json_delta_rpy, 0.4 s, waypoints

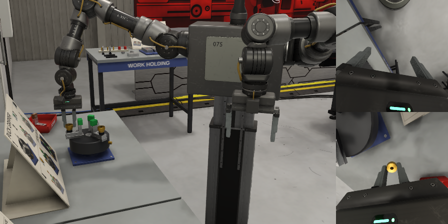R 204 -663 88, 0 0 -100, 42 -91 0, 27. L 534 86 256, 0 0 -100, 0 100 0, 110. Base. Camera 1514 97 651, -92 -23 -33, -25 97 1

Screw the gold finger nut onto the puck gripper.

{"right": {"position": {"x": 5.8, "y": 77.3, "z": 73.2}, "rotation": {"roll": 0.2, "pitch": 0.1, "yaw": 43.2}, "grip": 0.00}, "left": {"position": {"x": 0.0, "y": 0.4, "z": 0.0}, "rotation": {"roll": -0.1, "pitch": 0.0, "yaw": 0.0}}}
